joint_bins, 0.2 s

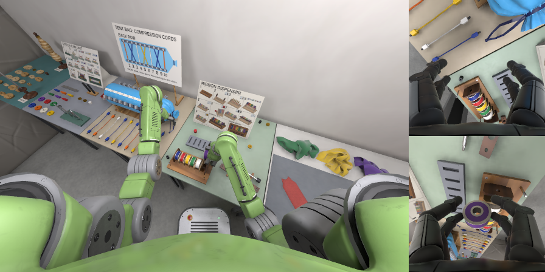R joints -23 -28 45 98 46 -120 -102, 419 -32 135, 25 20 -95, -95 25 -20, 51, tips 18 -34 146, 18 34 147, -18 34 147, -18 -34 147. L joints 4 10 47 54 127 135 -108, 585 244 169, 7 5 -100, 60 -80 0, 110, tips 18 63 147, 18 -63 147, -18 -62 147, -18 63 147. Torso joints 808. Base. Head 0 57. Camera 103 1 821, 54 0 -84, 0 -100 0

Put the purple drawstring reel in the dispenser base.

136 117 133 131 149 129 141 104 128 128 128 128 128 128 128 128 128 128 128 128 128 128 128 128 128 128 128 223 128 128 128 128 128 128 128 128 128 128 128 128 128 128 128 128 128 128
